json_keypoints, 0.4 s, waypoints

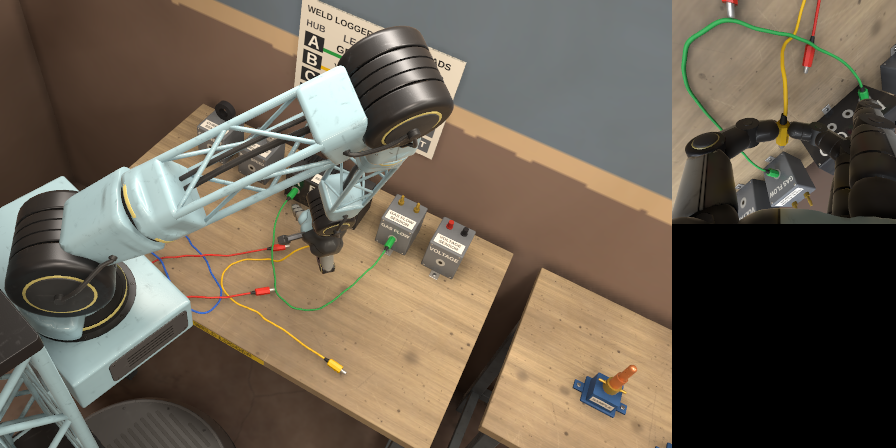R 594 -37 95, 28 25 -93, 45 82 36, 9, tips 0 -18 156, 30 103 173, 0 14 159, -30 102 174. Base. Camera -102 -538 1227, 53 35 -77, 67 -73 13
{"arm": {"points": [561.2, -67.7, 206.3, 588.0, -49.4, 89.9, 601.0, -25.6, 100.2], "thumb": [0.0, -18.1, 156.3], "index": [30.3, 103.2, 173.3], "middle": [0.0, 14.3, 159.1], "ring": [-30.3, 101.5, 174.2]}, "base": [0.0, 0.0, 0.000]}

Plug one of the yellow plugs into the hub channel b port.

{"arm": {"points": [616.3, -11.6, 192.4, 630.3, 38.4, 83.7, 630.4, 55.8, 93.6], "thumb": [0.0, -1.9, 147.2], "index": [30.3, 108.1, 169.8], "middle": [0.0, -12.8, 141.4], "ring": [-30.3, 107.0, 170.7]}, "base": [-0.1, 0.0, 0.000]}
